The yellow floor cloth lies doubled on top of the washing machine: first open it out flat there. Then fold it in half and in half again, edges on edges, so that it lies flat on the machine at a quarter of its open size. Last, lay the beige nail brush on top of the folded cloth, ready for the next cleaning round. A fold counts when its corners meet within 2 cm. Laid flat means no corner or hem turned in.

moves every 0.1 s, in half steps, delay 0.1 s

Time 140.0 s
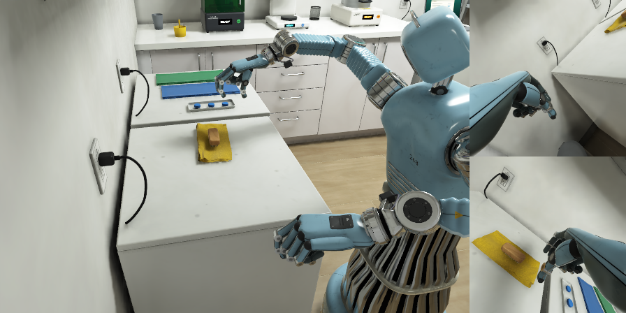C533 R503610528484599497403484480059t516552628i525627628m507627628r491563572l480561563e615590566 L533635362483599502597517485008t517434627i516388628m506430581r491437572l480439563e643578323

L500500500
hold
R500500500
hold
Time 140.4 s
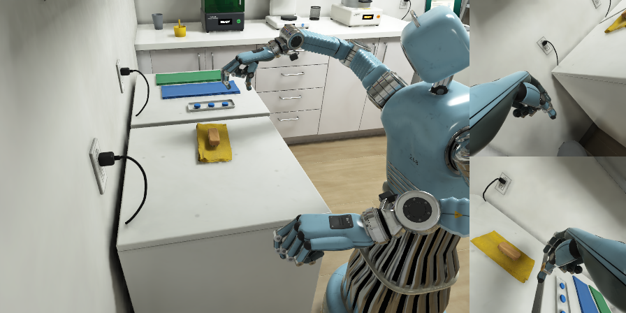C533 R505608530484599496404483480059t516552628i525627628m507627628r491563572l480561563e616591566 L533635362483599502597517485008t517434627i516388628m506430581r491437572l480439563e643578323

hold
hold
hold
hold
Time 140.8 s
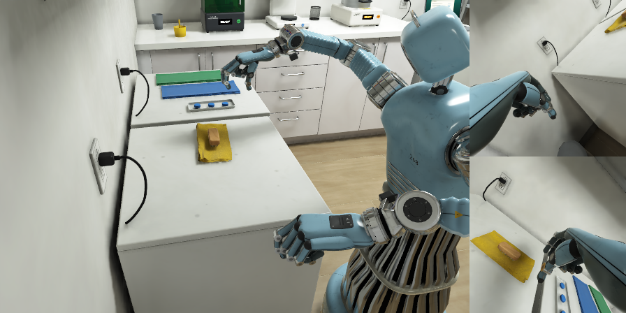C533 R506608530484599496403483480059t516552628i525627628m507627628r491563572l480561563e616591566 L533635362483599502597517485008t517434627i516388628m506430581r491437572l480439563e643578323

hold
hold
hold
hold
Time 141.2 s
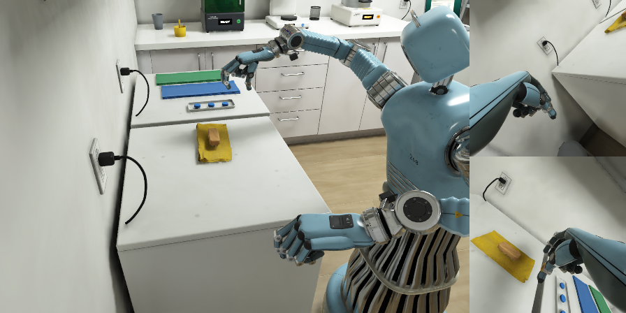C533 R506608530484599496403483480059t516552628i525627628m507627628r491563572l480561563e616591566 L533635362483599502597517485008t517434627i516388628m506430581r491437572l480439563e643578323

done
